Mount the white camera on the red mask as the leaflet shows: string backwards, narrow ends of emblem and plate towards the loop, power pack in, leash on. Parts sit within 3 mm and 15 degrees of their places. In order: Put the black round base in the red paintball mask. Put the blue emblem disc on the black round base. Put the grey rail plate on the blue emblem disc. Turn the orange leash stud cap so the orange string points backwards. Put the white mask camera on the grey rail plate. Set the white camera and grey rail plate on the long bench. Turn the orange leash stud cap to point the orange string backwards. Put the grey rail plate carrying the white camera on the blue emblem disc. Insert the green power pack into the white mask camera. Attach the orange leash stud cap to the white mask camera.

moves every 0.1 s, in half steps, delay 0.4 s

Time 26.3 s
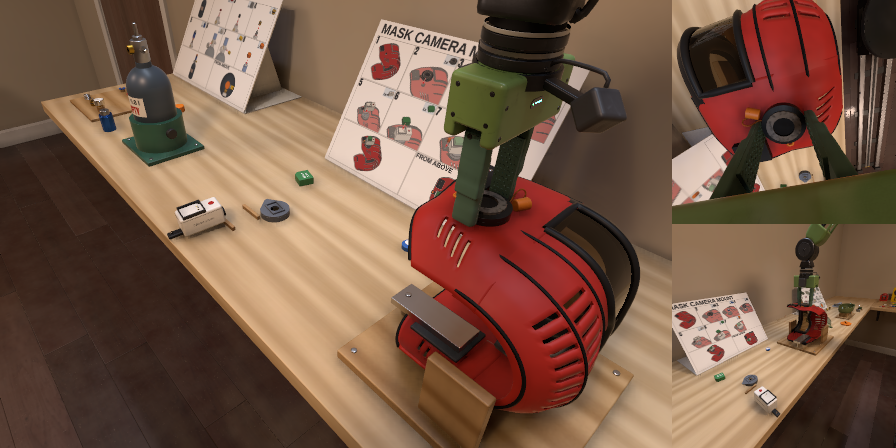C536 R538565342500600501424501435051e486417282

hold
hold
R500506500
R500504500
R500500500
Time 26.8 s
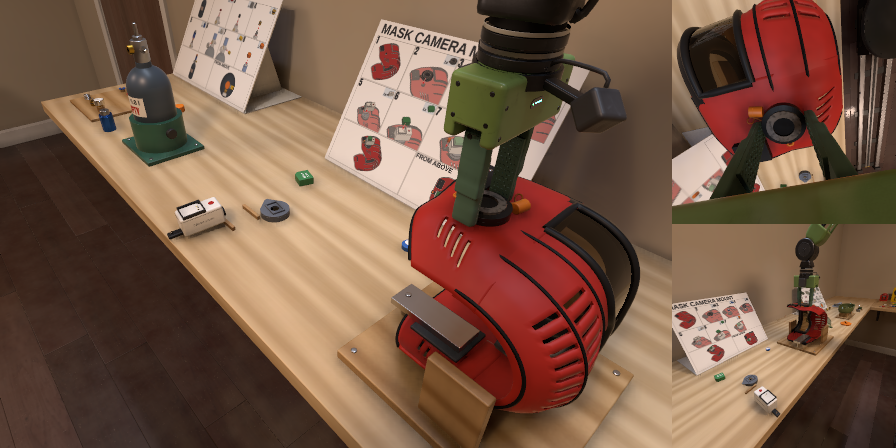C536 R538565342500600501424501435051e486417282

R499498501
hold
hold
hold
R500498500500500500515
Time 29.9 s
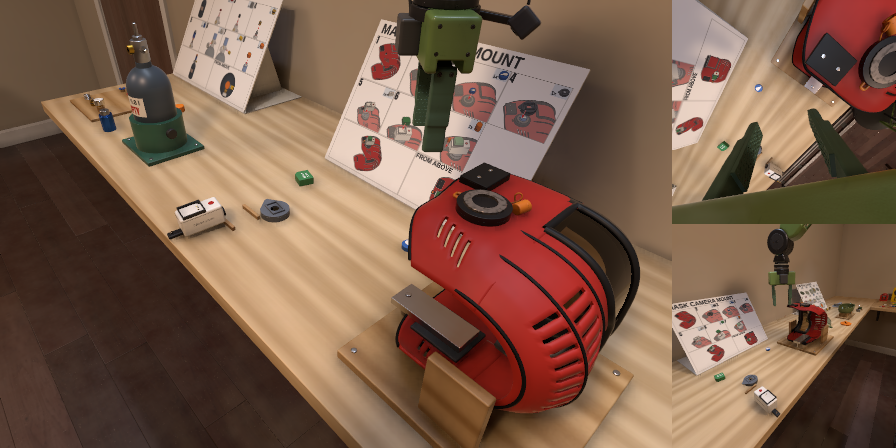C536 R528560377499600500507500400060e480426299

R508548523500466500500
R510550518500466500500
R508554517500466500500
R507554518500466500500
R510552518501466499500
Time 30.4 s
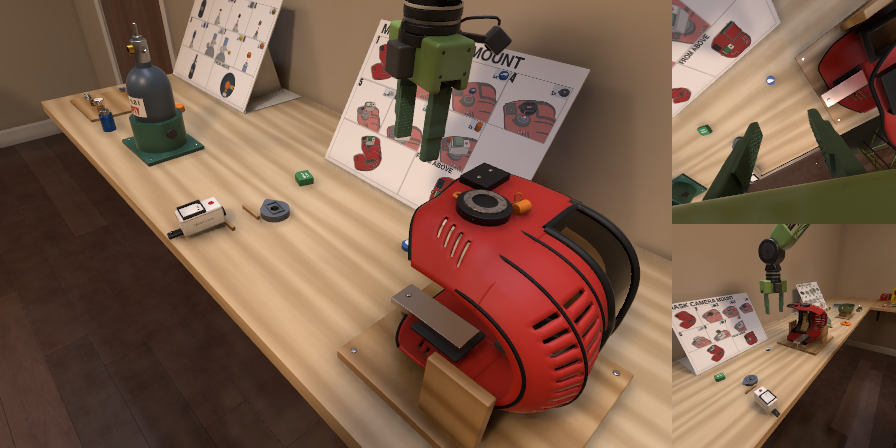C536 R528569385499600500536501407060e481432306

R511552520501464499500
R510554518500464500500
R508560517500466500500
R506562514500466500500
R503564511500468500500
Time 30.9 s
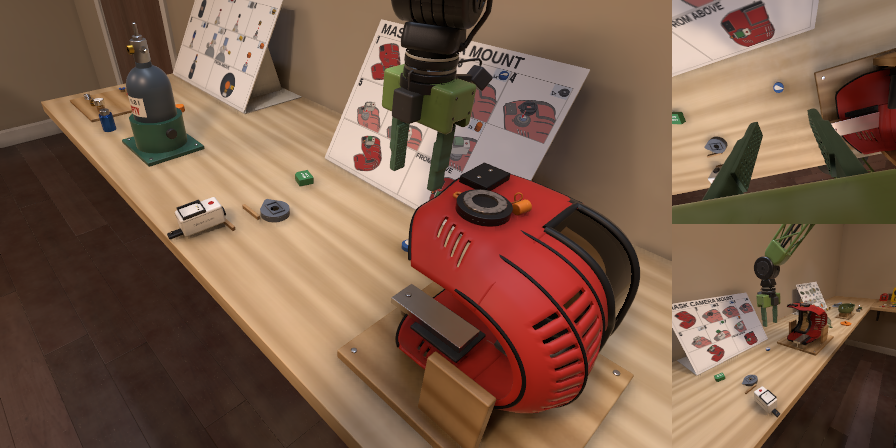C536 R530584390499600500565501424060e486442314

R503566509500470500500
R501556504501476499500
R500540500501482499500
R499520499
hold
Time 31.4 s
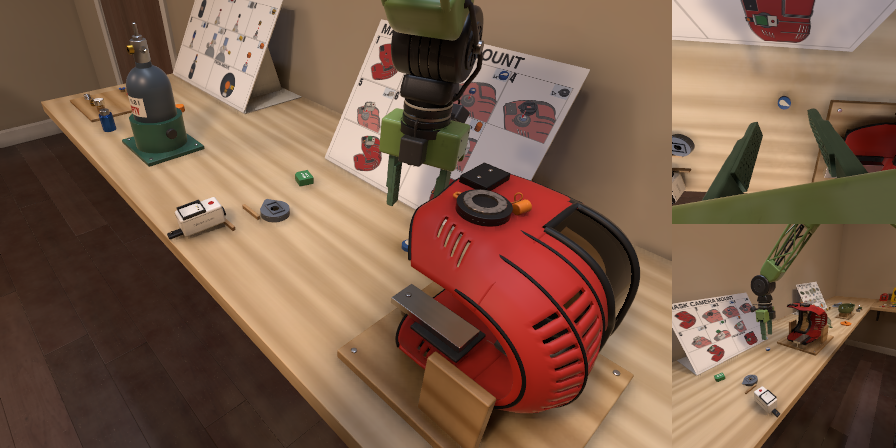C536 R532601394498600499586501449060e490455323

hold
hold
hold
R500504500500500500476
R500510500
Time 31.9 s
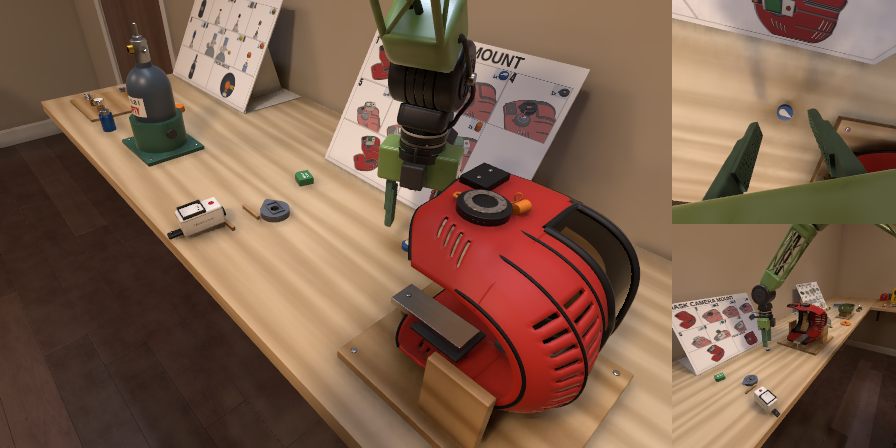C536 R532608394499600499591501459060e492460326

R500518500
R500520497
R500524497
R499526499
R500526500
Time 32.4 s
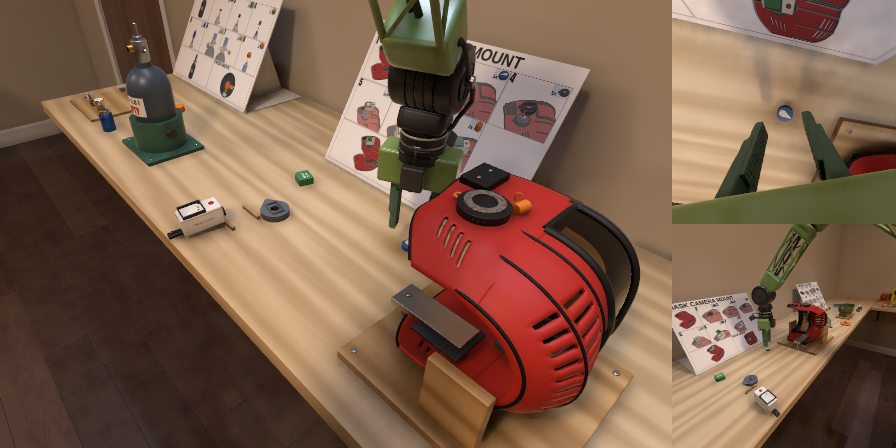C536 R532610394499600499591501459038e492461326

R501522499
R501518499
R500512500
R500506500
R500502500
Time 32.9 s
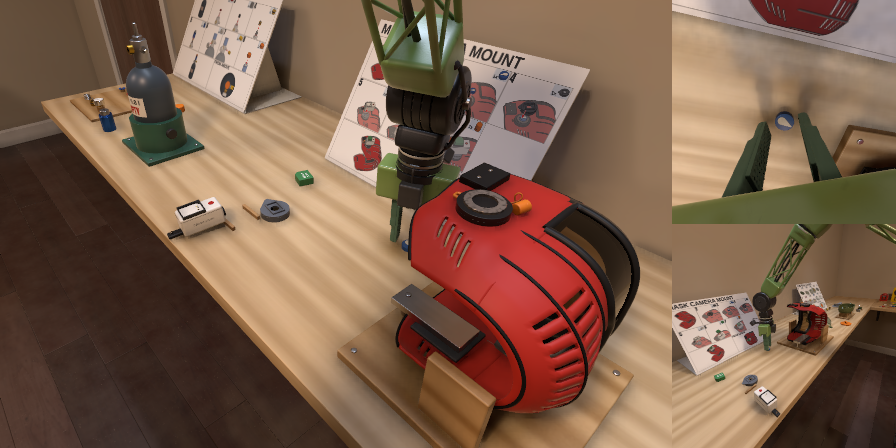C536 R532616394499600499591501459036e493465328

hold
hold
R500502500
hold
R501502501
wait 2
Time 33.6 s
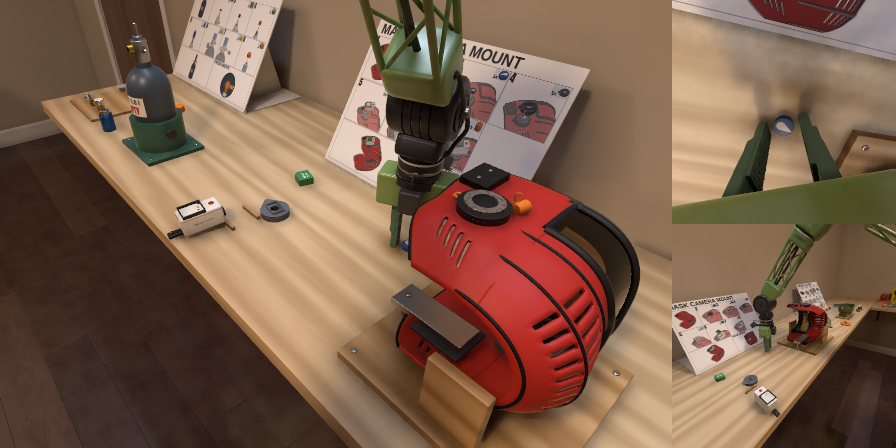C536 R532619393499600499591501459036e494467329

hold
R500500500500500500464
hold
hold
hold
hold
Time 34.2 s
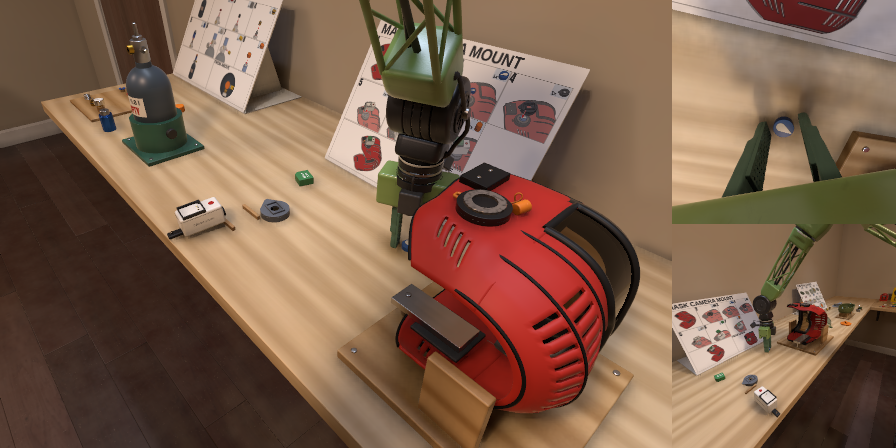C536 R532619394499600499591501459036e494467329

hold
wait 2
R499488499500504500500
R500472497500510500500
R499454496500518500500
R500446494500526500500
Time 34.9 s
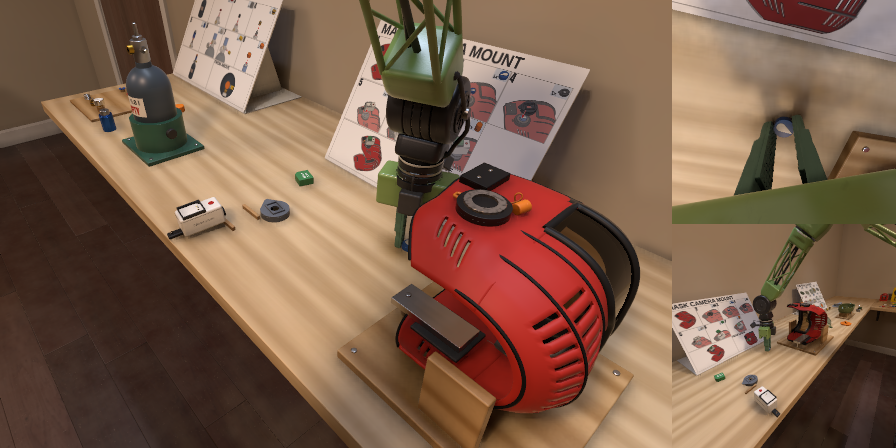C536 R532619394499600499591501459022e494467329

R499442493500532500500
R499444493499536501500
R497446494499536501500
R499448493500536500500
R497448494500536500500
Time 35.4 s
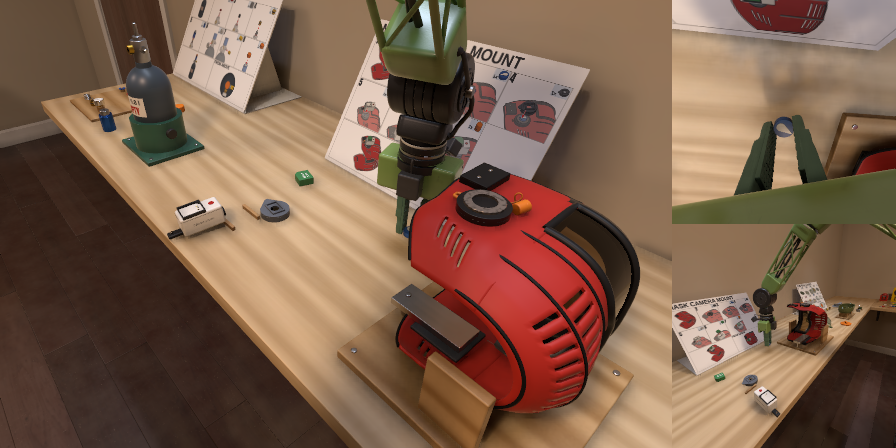C536 R532610393499600500585500447022e492461326

R496450493500534500500
R496452490500534500500
R496452487500536500500
R497454489500536500500
R497456486500534500500
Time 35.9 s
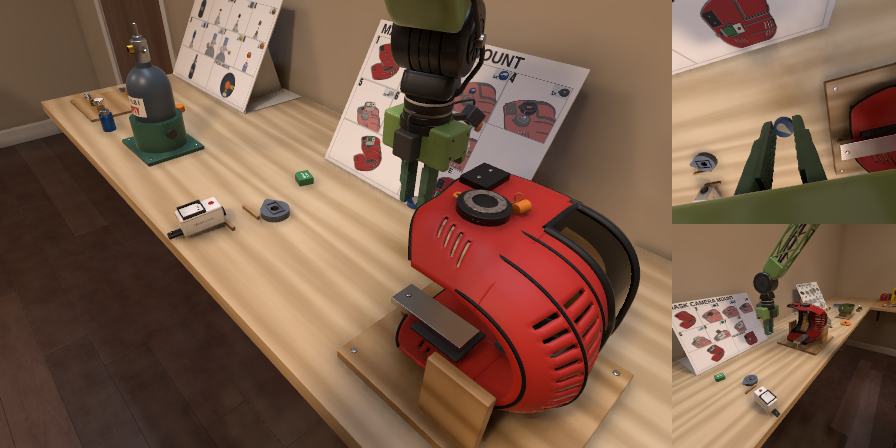C536 R532595391499600500561501421022e489451320

R497456483500534500500
R496454482499536501500
R496454482499536501500
R496454482500536500500
R496456482500536500500
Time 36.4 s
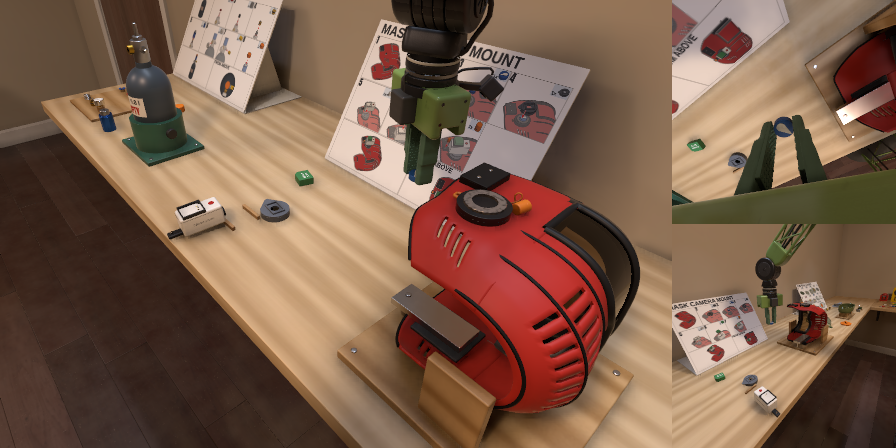C536 R531582388499600501531501405022e486441313

R497458483500534500500
R497460480500534500500
R499458479500536500500
R502462476500536500500
R502470473500534500500
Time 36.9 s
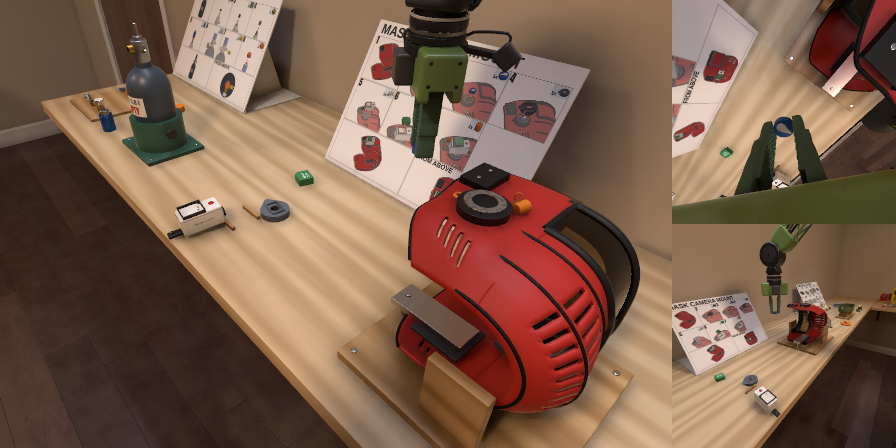C536 R530569382499600501497501400022e483432306

R503476469500534500500
R507484465499536501500
R510492462499536501500
R509494463500536500500
R509494463500536500500
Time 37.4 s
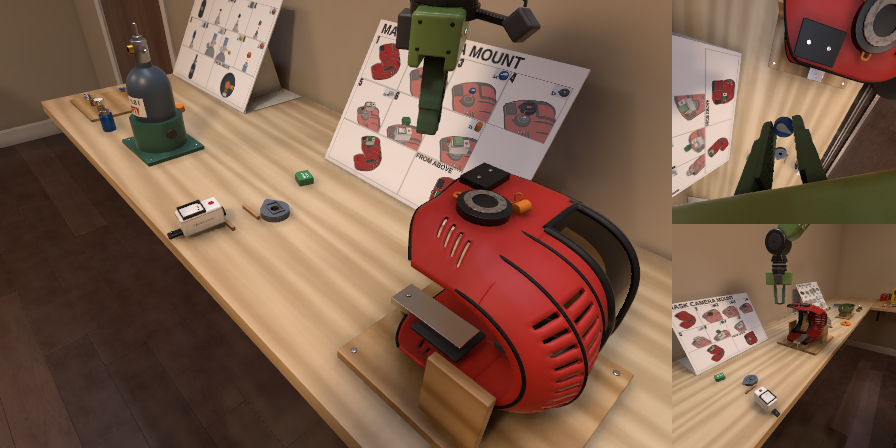C536 R530559376500600502464501407022e480425298

R512498461500534500500
R510496459500534500500
R507496459499536499500
R509496460499536499500
R510496459500536500500
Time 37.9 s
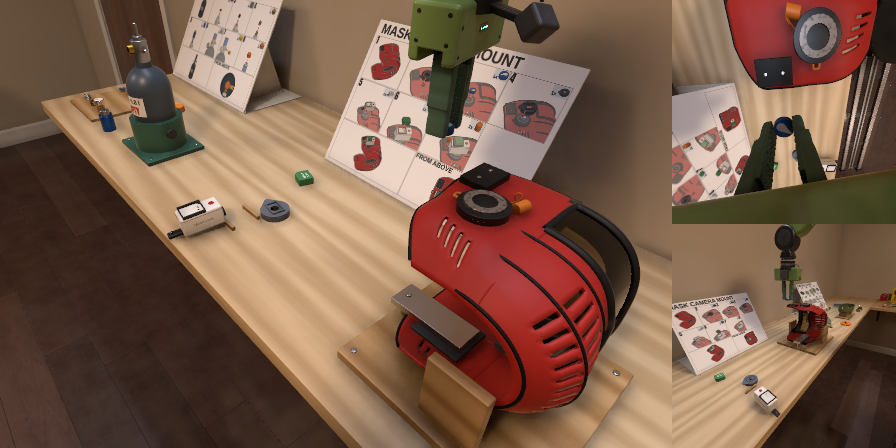C536 R532556365500600502434501425022e480420291

R510494459500536500500
R507496462500534500500
R509504463500534500500
R510510465499536501500
R509520472499534501500
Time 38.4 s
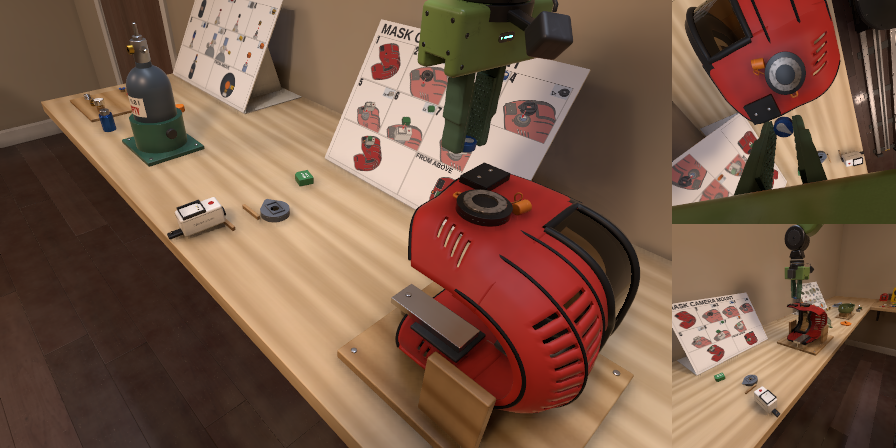C536 R535555353501600502411501455022e481415283

R506526480500530500500
R503526486500524500500
R503522492500518500500
R501514496500510500500
hold
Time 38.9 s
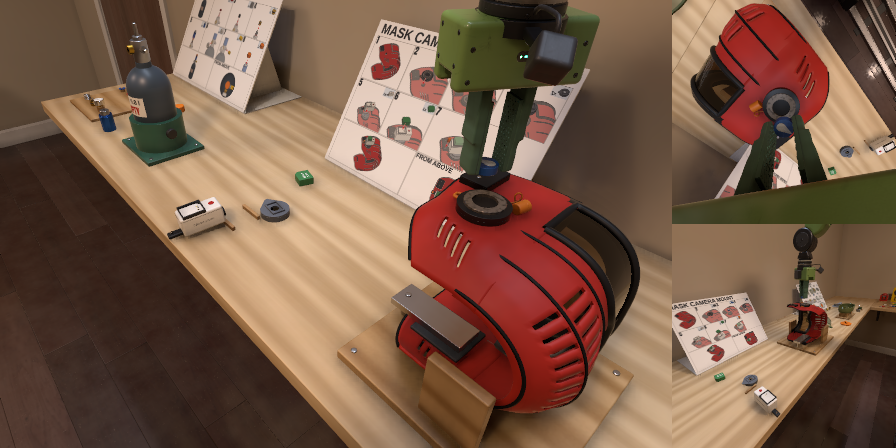C536 R537557344500600501401501484022e483414280

hold
hold
R501502501
R501506501
R503508500
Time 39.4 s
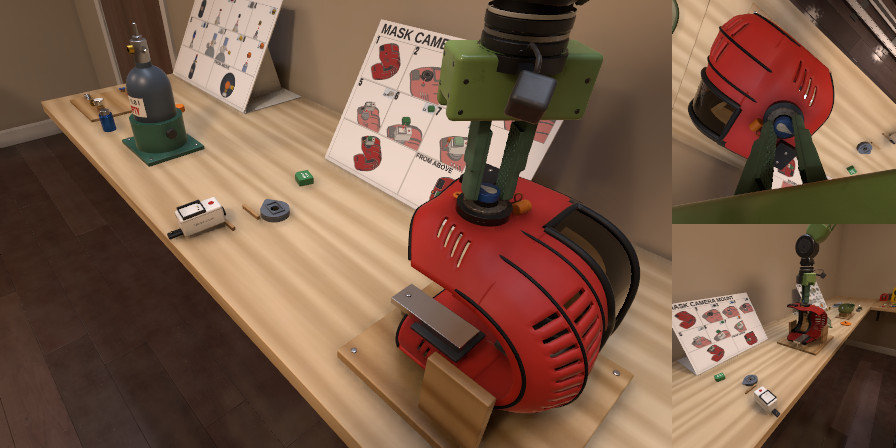C536 R538562342501600501400501498022e485415281

R501506499
R500506500
R500506500
R500508500
R500508500
hold
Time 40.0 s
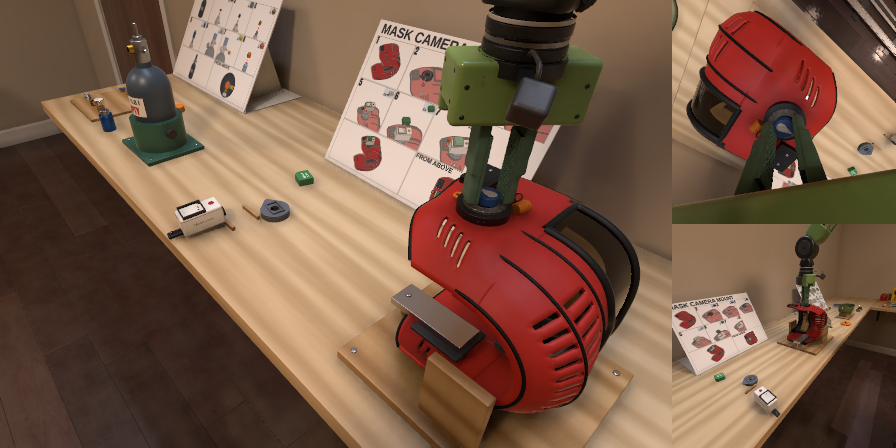C536 R538563342501600501400501498022e486416281

hold
R501510501
hold
hold
R501508501
R501504501
R500498500
R500494500
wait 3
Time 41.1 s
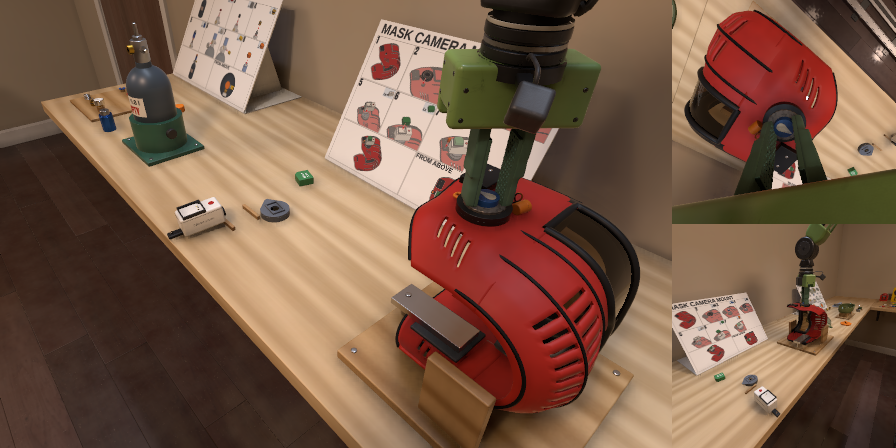C536 R538564342500600501400500498022e486417282

hold
R500502500
R499506501
R499510501
R500512500
R501514499
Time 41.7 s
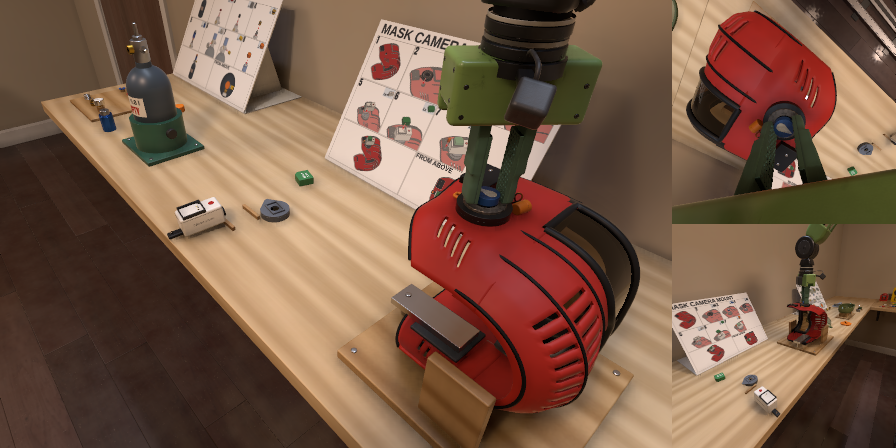C536 R538563342501600501400501498022e486416281

R501518499
hold
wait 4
R501514499
R501508499
R501502499
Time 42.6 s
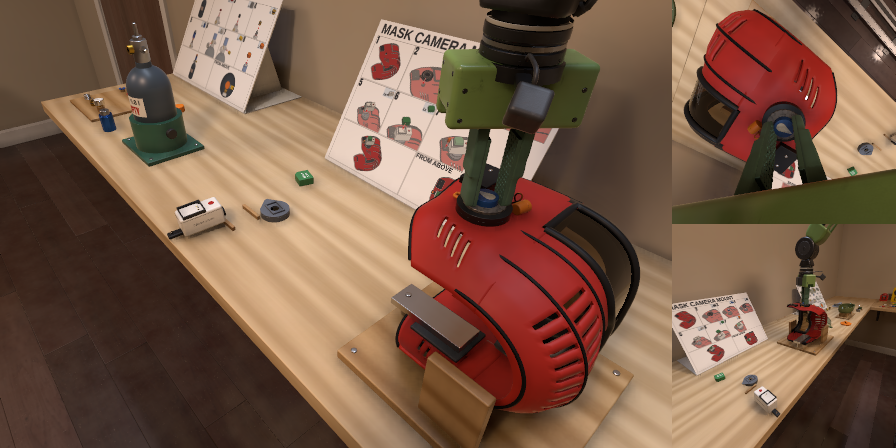C536 R538564342500600501400500498022e486417282

R501498499
hold
R500498500
hold
hold
R500500500500500500515
R500500500500500500507
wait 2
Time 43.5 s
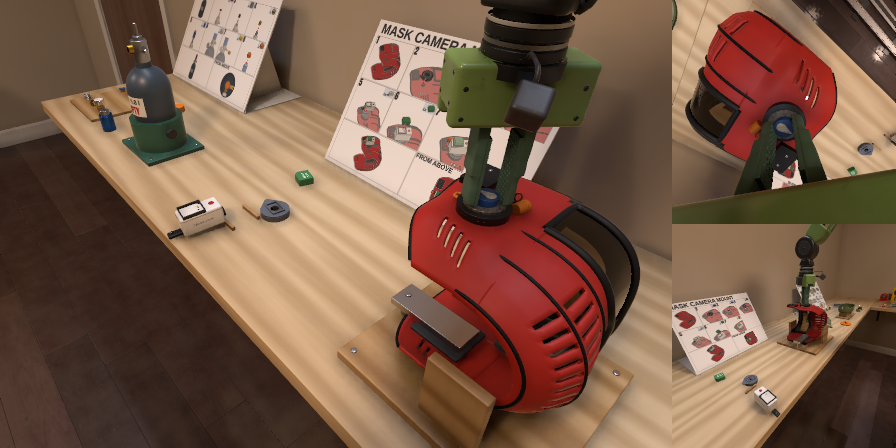C536 R538563342501600501400501498022e486416281

R500498500
R499492499
R499484499
R500478500
R501472501
R500470503
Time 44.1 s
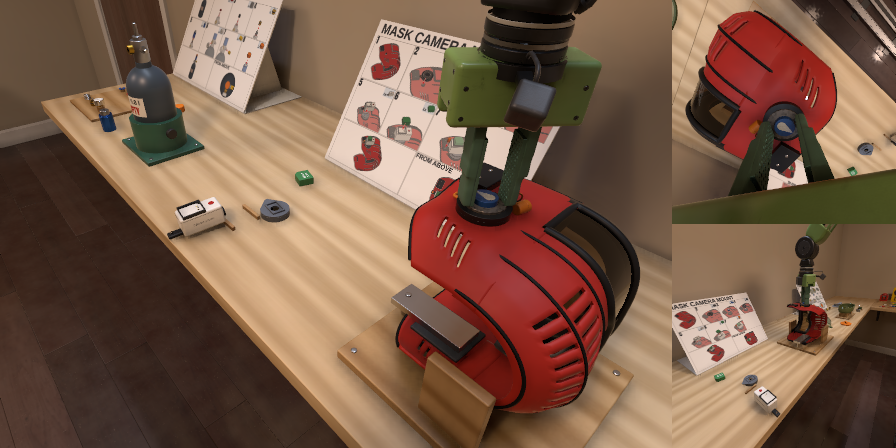C536 R538563342501600501400501498029e486416281

R499476501
R499488501
hold
hold
hold
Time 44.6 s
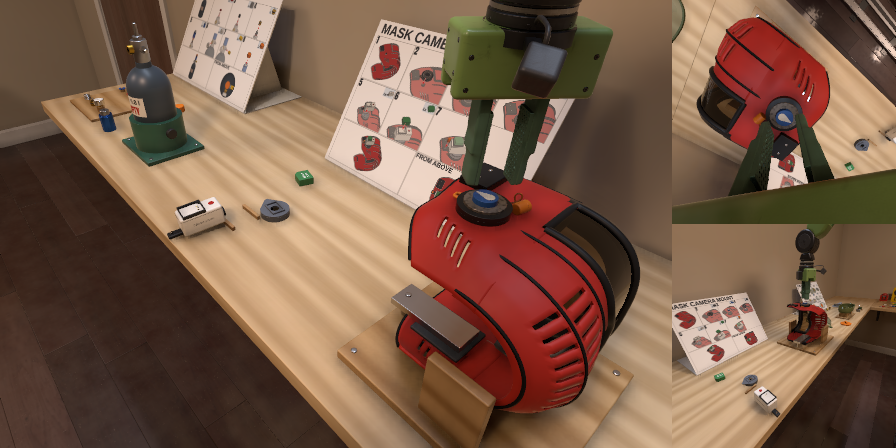C536 R538556342501600501400501498029e483413278

hold
hold
R500502500
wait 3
R489500514500496500535
R476500529500490500500
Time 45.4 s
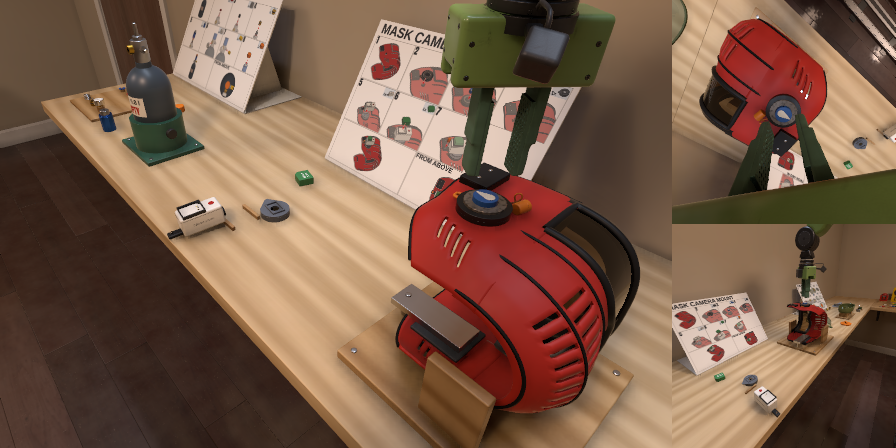C536 R538555342501600501400501498029e483413278

R461502546500484500500
R453502558500478500500
R446504567500476500500
R443506570500474500500
R443510570500474500500
R446512570501474499500
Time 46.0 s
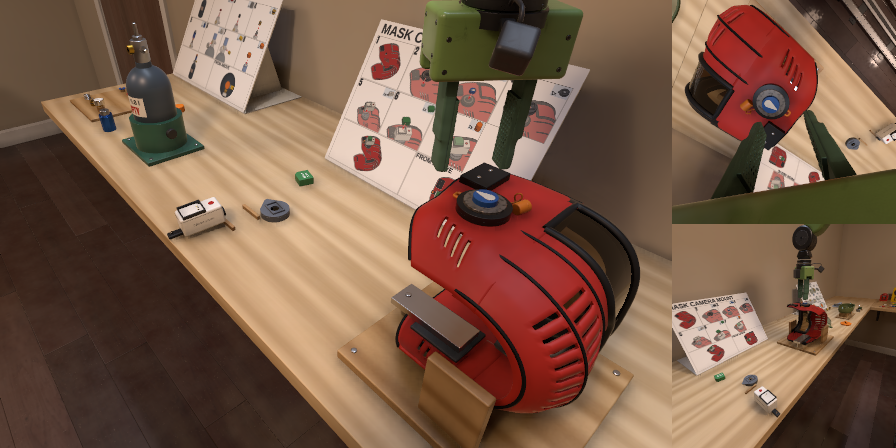C536 R533555348500600501400501491057e480413281

R447518569501474499500
R448526567501476501500
R451536565501476501500
R450540560500476500500
R449544559500474500500
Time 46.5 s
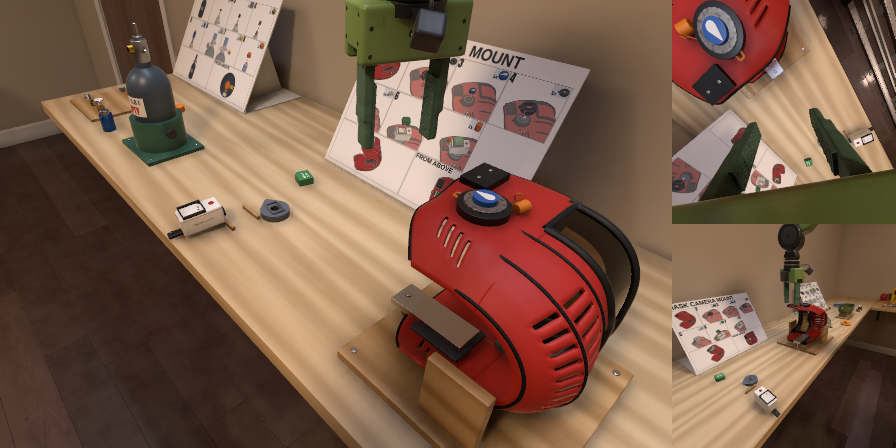C536 R517557367501600501406501467064e472417293

R450548558500474500500
R451550556501476501500
R453550558501476501500
R454552556500476500500
R454552556501476499500
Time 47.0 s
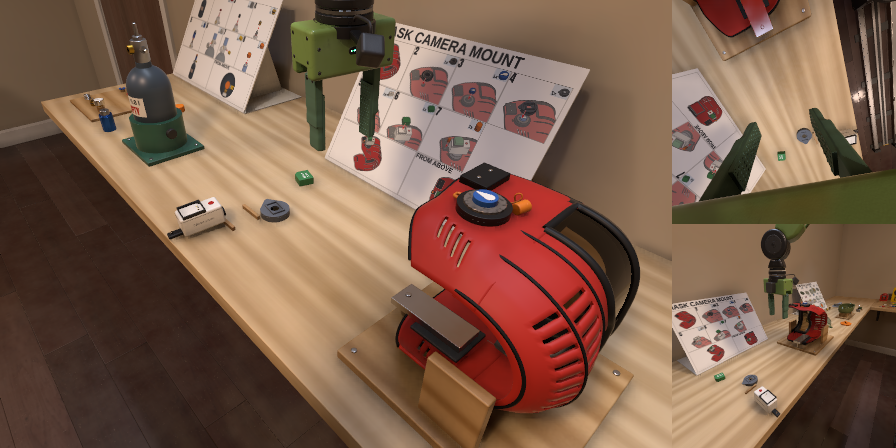C536 R503567385500600501417501445064e466426307

R453552555503474500500
R456554555501474501500
R457558551500476500500
R461562546500478500500
R466564536500482500500
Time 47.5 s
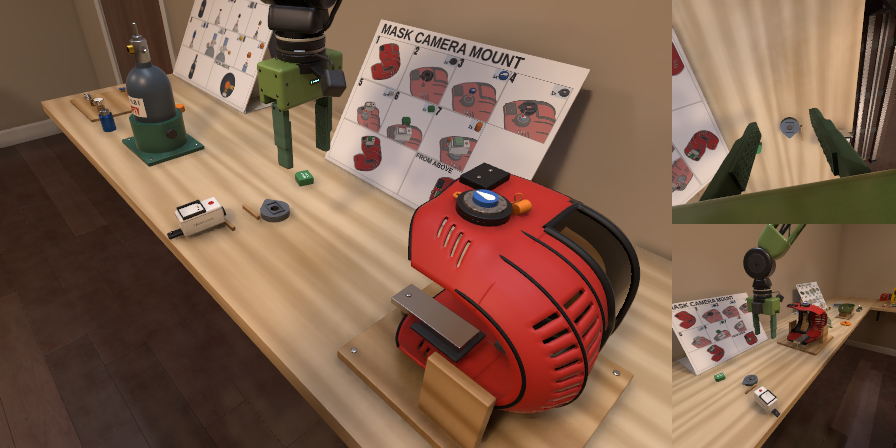C536 R490581401500600501432501427064e461438322

R474564528500488500500
R483554520501492501500
R489540514503494500500
R496520507501496499500
R499506501
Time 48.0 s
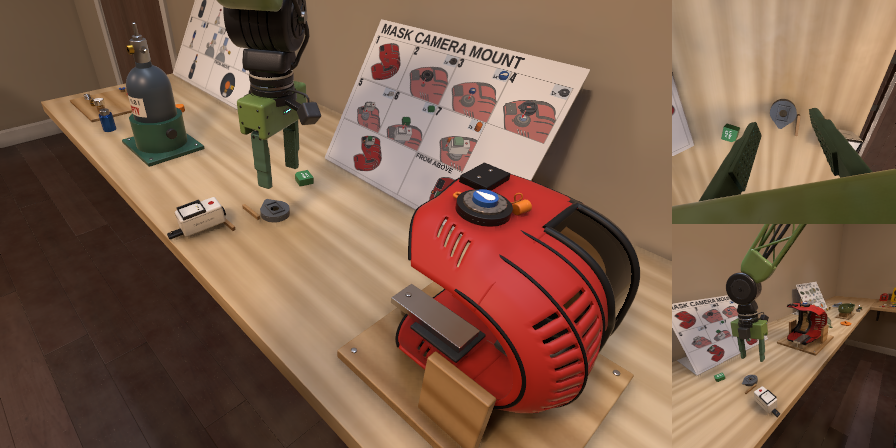C536 R479598414500600501450500414064e456453336

hold
hold
hold
hold
R500506500
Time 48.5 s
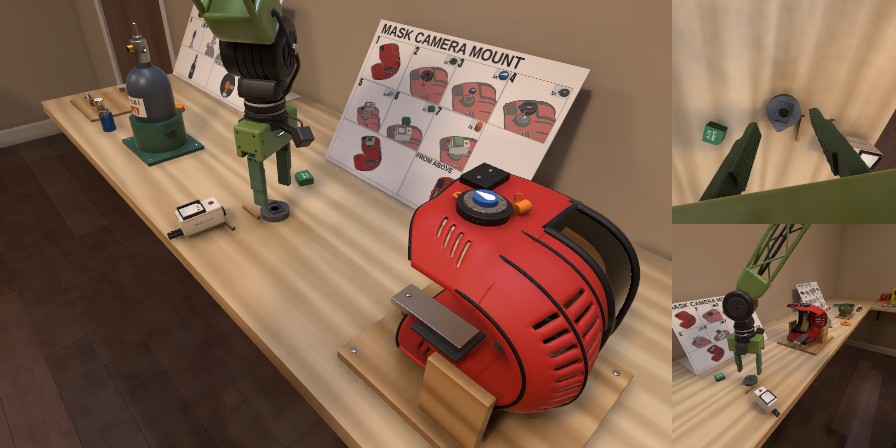C536 R476607417500600501454501411064e455459341

R500512500
R500518500
R500522500
R501524501
R501524501
R499522501
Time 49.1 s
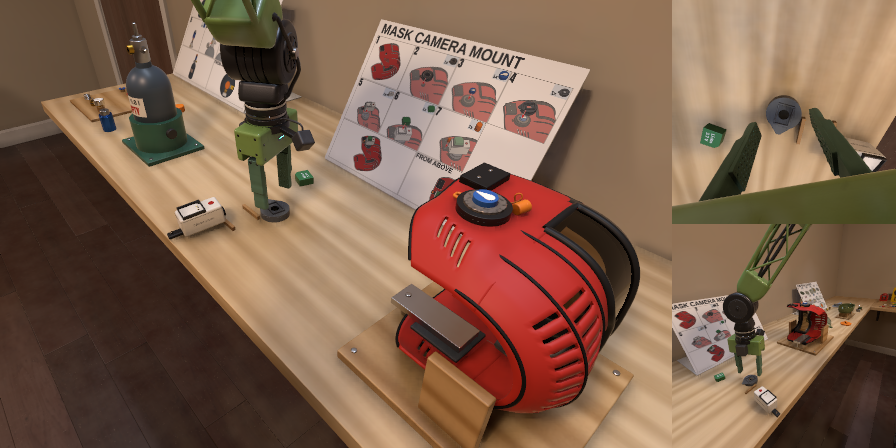C536 R476609417500600501454501411064e455461342

R499520501
R500516500
R500510500
R500506500
hold
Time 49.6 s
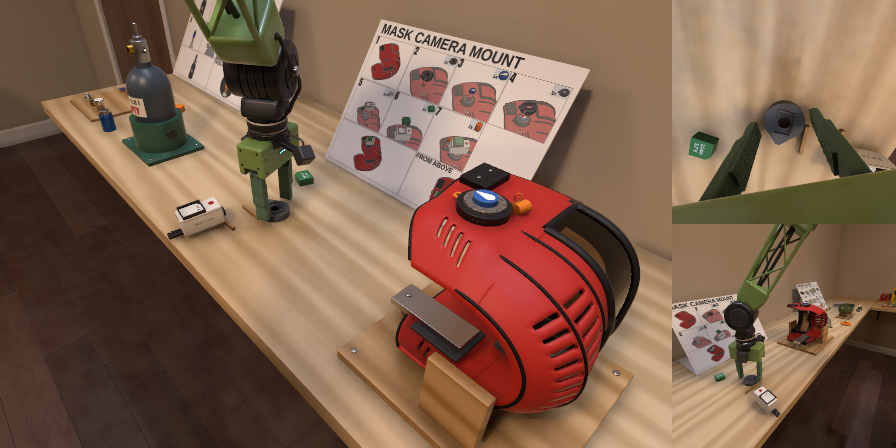C536 R476615418500600501454501411064e456464344

hold
hold
R500500500500500500460
R500500500500500500460
R500500500500500500460
R500500500500500500490
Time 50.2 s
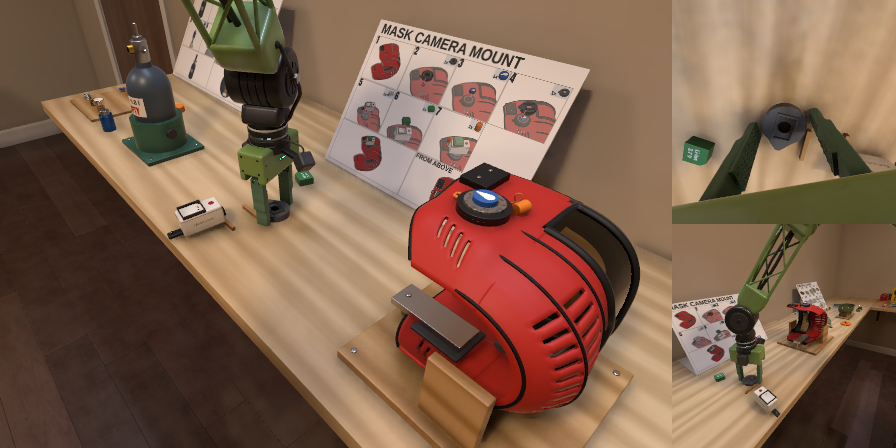C536 R476617418500600501454501411064e456466345

R500500500500500500490
R500500500500500500490
hold
hold
hold
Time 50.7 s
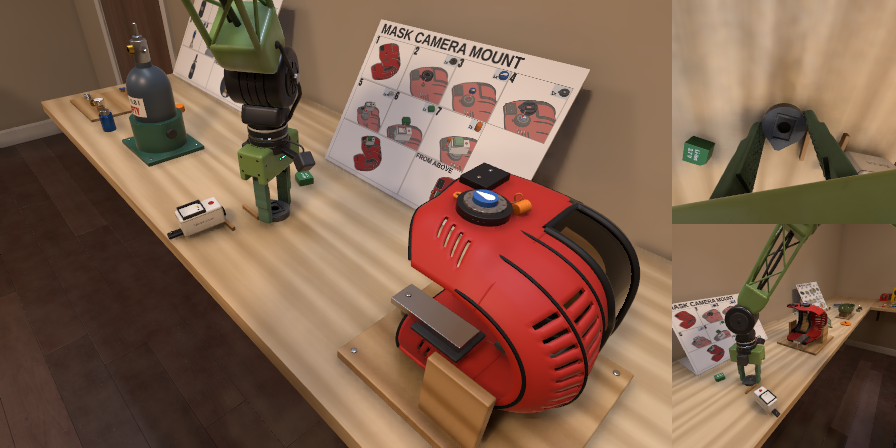C536 R476617418500600501454501411051e456466345

hold
R503482497
R506464494
R511446486
R517438478
R523430472499498501500
R529428469
R533428465500498500500
R531426461
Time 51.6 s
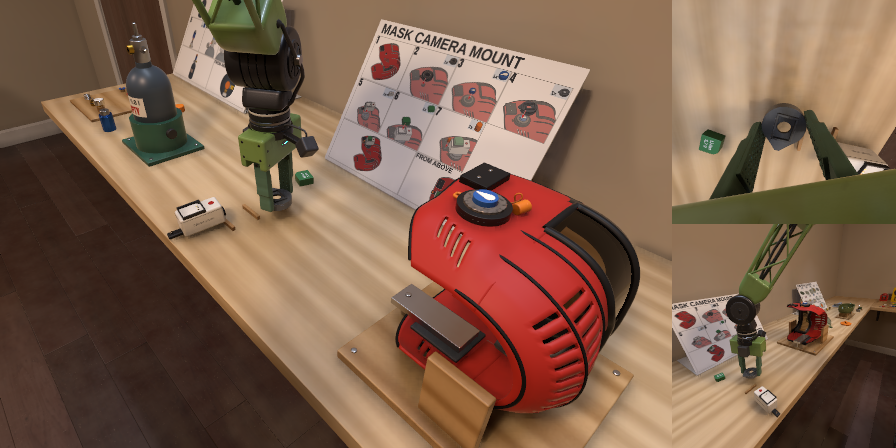C536 R478608415500600502454501411051e456461341

R531426461500498500500
R533430462
R534432458499498501500
R534436455
R543444449499496499500
